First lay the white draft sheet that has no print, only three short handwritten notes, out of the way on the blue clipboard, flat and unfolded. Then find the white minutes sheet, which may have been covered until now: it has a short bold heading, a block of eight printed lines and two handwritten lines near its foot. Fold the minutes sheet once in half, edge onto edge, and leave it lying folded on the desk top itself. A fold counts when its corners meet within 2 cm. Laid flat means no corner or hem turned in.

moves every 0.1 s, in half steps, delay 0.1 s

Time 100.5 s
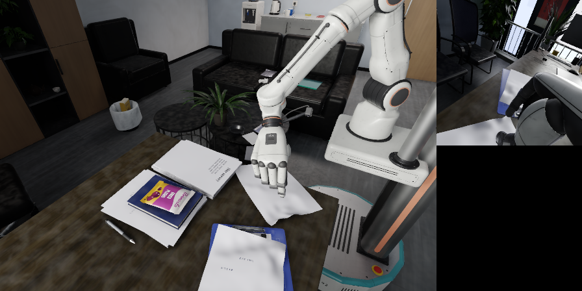C537 R551639382521595476470483406017t521539676i522594678m509561609r486556596l470555586e614512445

R484498581468482511500r500501498
R485498583469482510500
R483498583469484510500m499501499
R483498583469484510500
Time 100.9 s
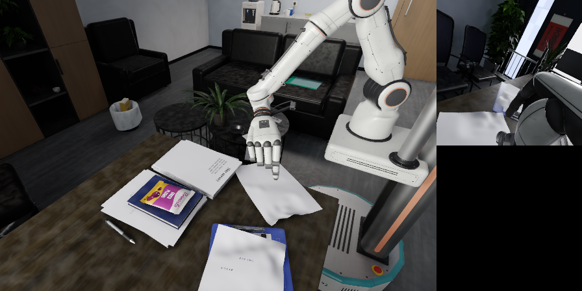C537 R547638398515589457485459410017t521539676i522593678m509561607r486557594l470555585e605516455

R482498581469482510500
R482498581469482510500
R484500581469482510500
R484502579469482510500
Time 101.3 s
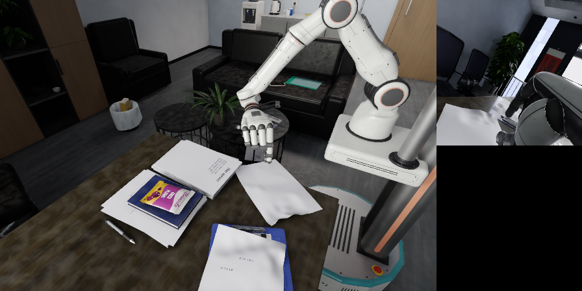C537 R543636415513578439501439421017t521539676i522593678m508562606r486557594l470555585e594525466

R486512579469484510500
R488522580469486508500
R490538580472492504500
R491550575473496499500
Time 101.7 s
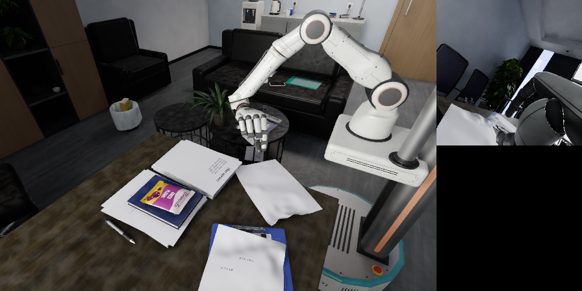C537 R539638431514564425514423437017t521539676i522593678m508562606r486557594l470555585e584540477

R493556565475496497500
R496558552477498499500
R498558531
R499558515496500499500
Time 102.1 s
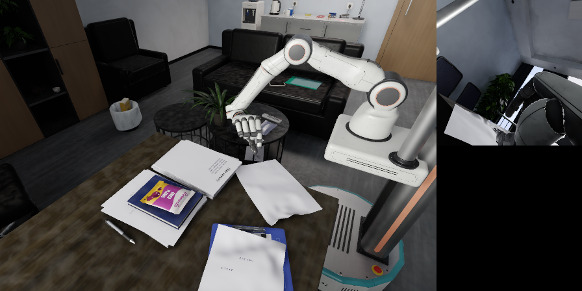C537 R538649444516550415514413452017t521539676i522593678m508562606r486557594l470555585e577562488

R498554498
R497552495m499500500
R499530496i500500501
hold
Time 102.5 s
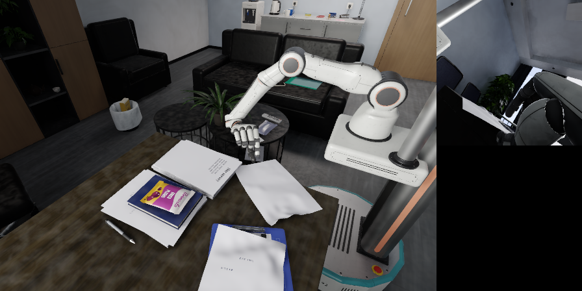C537 R537660444517549414514413453017t521539676i522593678m508562606r486557594l470555585e574574489

Ri501500500
R500498502m499500500
R500500500
R502500491500498500500
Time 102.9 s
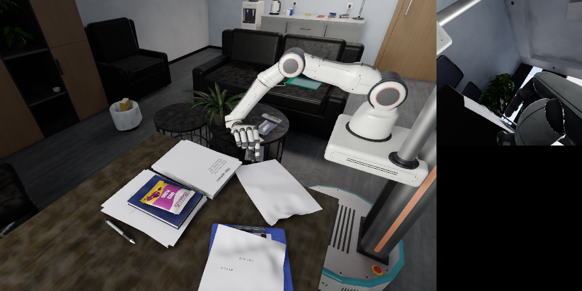C537 R537661444516549415514413453017t521539676i523593678m507562606r486557594l470555585e573575490

R503502483500496500500i500501500m499500500
R504504479498494500500
R504504481498494500500i501501500m498500500
R504502479498494500500
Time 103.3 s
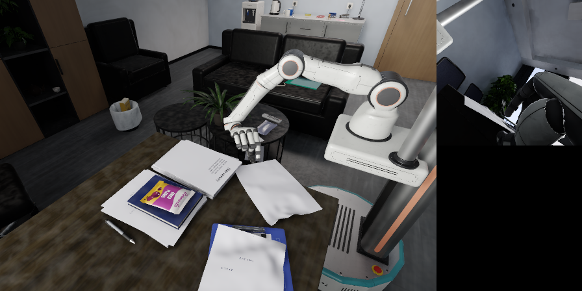C537 R537662440519549415516413454017t521539676i524593678m506562606r486557594l470555585e572576487

R504502479498494500500i501501500
R504504481498496498500i501501500
R505504483498496498500m499500499
R504502489
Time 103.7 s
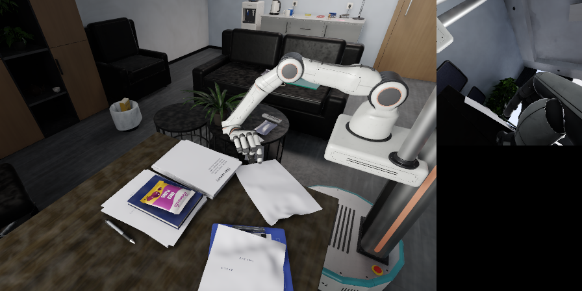C537 R538663436523547415517412456017t521539676i526593678m505562606r486557594l470555585e571578484

R501498496
Ri501500500m499500500
hold
Rt500502500i499502500
Rt500504500i498500500
Rt500504500i499500500
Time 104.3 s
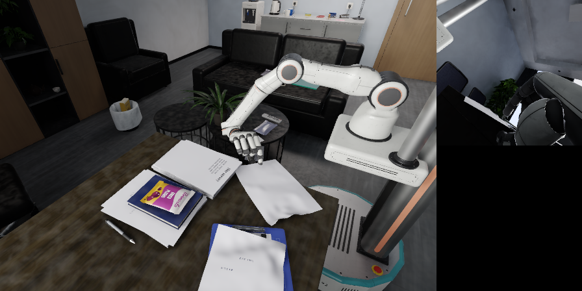C537 R538663435524547415517412456017t521539676i528594678m504562605r486557594l470555585e570579483

Rt500504500
Rt500504500m499500500
hold
Rt500503500i501500500m498500500
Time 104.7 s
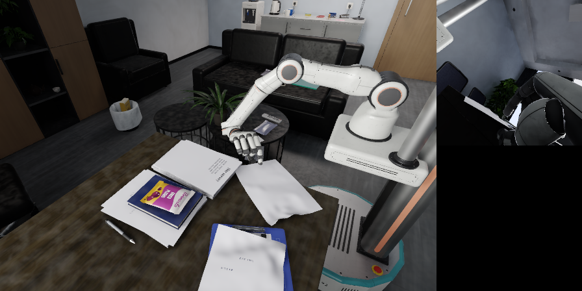C537 R538663435524547415517412456012t521545676i527594678m504562605r486557594l470555585e570579483

Rt500503500
Rt500503500
Rt500503500m499500500
Rt500503500i500505500m498500500
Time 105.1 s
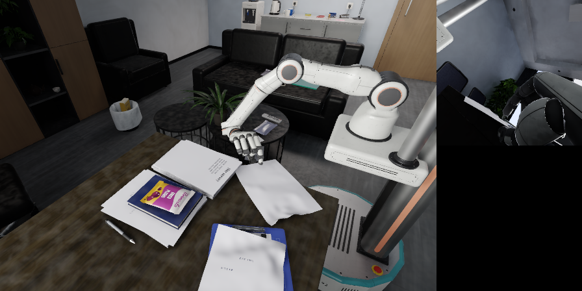C537 R538663435524547415517412456007t522549676i529594678m503562605r486557594l470555585e570579483

Rt500503500
Rt500503500i500505500
Rt500503500i498505500m501500501
Rt500503500i497506500m502500501
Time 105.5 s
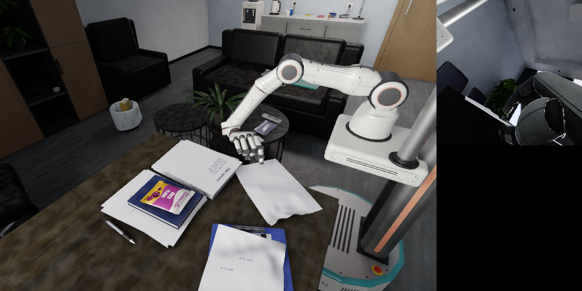C537 R538663435524547415517412456007t522552676i530599678m502562605r486557594l470555585e570579483

Rt500503500i496505500m503500501
Rt499503500i496504500m503500500
Rt499503500i496503500
Ri497503500m502500500
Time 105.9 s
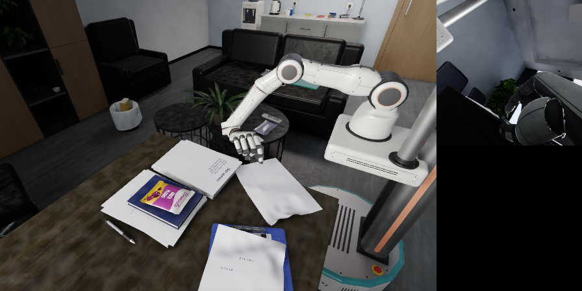C537 R538663435524547415517412456006t522556676i526606678m505561605r486557594l470555585e570579483

Rt500503500
Ri499501500m501500500
Rt500502500i499501500m501500500
Rt500503500
hold
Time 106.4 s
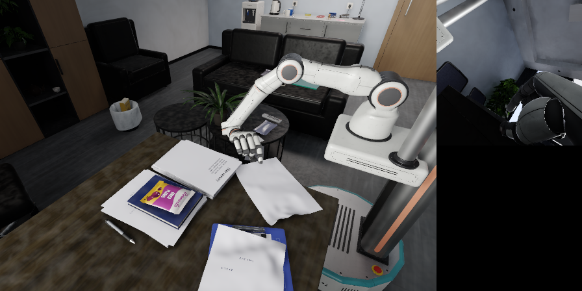C537 R538663435524547415517412456004t521559677i523609678m507561605r486557594l470555585e570579483

Rt500503500i499500500m501500500
Rt500503500
Rt501505497i500492499m501500499r500500499l500501498
Rt500501500i500498500m501500500r499500500l500500499
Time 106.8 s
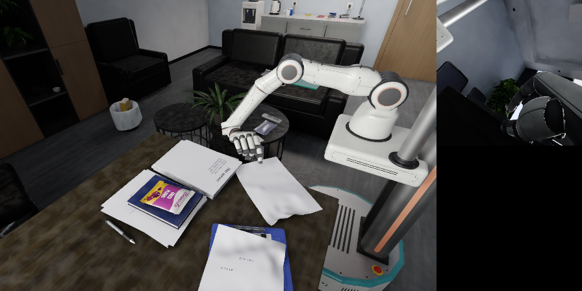C537 R538663435524547415517412456001t522563677i522610678m508561605r486557594l470555585e570579483

Ri499496500r499500500
Rt499497502i499497501r500500501l500500501
Rt500500501
Ri500494500
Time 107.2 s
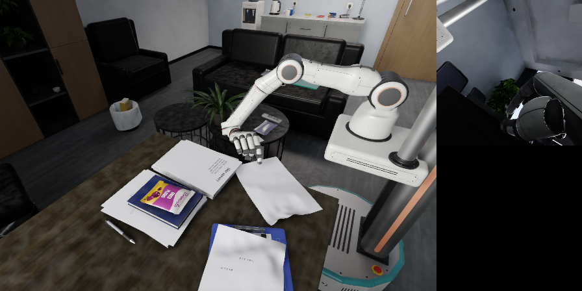C537 R538663435524547415517412456000t521563677i521604678m509561605r486557594l469555585e570579483

Rt500501500i500493500
Ri500493499
Ri500493499
Ri500494500
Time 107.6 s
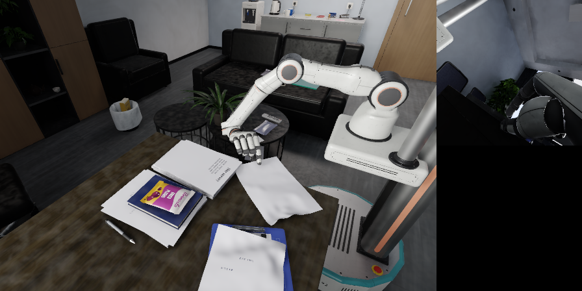C537 R538663435524547415517412456000t522564677i521596678m509561605r486557594l469556585e570579483

hold
Ri500496500
Ri501494500
Ri501494500
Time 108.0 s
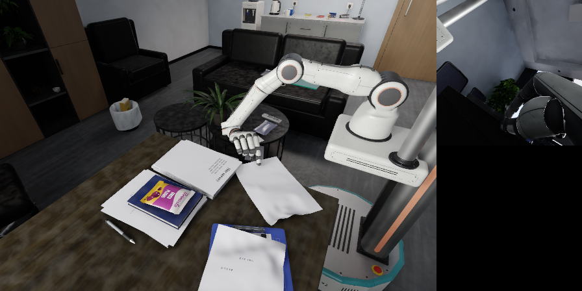C537 R538663435524547415517412456000t522564677i522591678m509561605r486557594l469556585e570579483

Ri500495500
Ri500494500
Ri500494500
Ri501494500
